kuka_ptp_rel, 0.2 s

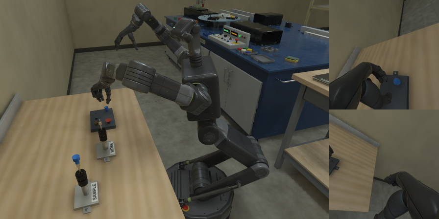R joints 133 51 -74 105 -88 104 -126, 451 -223 1153, 0 0 -100, 100 0 0, 96, tips 15 -12 123, 21 106 124, 4 106 125, -13 107 122, -28 104 102. L joints 142 34 -124 107 99 -42 37, 526 79 963, 0 0 -100, -83 55 0, 33, tips 15 -25 123, 24 -72 125, 6 -73 124, -10 -40 65, -21 -39 58. Torso joints 180. Camera 147 1084 1525, 6 -85 -52, -100 -6 -1

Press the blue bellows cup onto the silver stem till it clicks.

R: PTP_REL {A1 0.05, A2 -0.09, A3 0.00, A4 -0.01, A5 0.01, A6 0.05, A7 0.07}
L: PTP_REL {A1 -2.27, A2 -3.59, A3 0.45, A4 -0.63, A5 -5.35, A6 -0.26, A7 9.14}
L: GRIP(31.9)
L: SET_thumb({thumb_x 0.0, thumb_y 1.3, thumb_z 0.9})
L: SET_ring({ring_x 0.9, ring_y 0.1, ring_z 1.2})
